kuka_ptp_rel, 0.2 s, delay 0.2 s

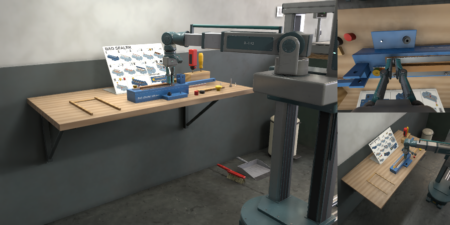R joints 66 92 84 84 0 -92 24, 307 -572 910, 0 0 -100, 100 0 0, 8. Torso joints 630. Base. Camera 1324 870 1227, -55 -79 -27, -82 57 -1

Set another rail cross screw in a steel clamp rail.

PTP_REL {A1 0.00, A2 -0.09, A3 0.0, A4 0.0, A5 0.00, A6 0.09, A7 0.00}
GRIP(0.0)
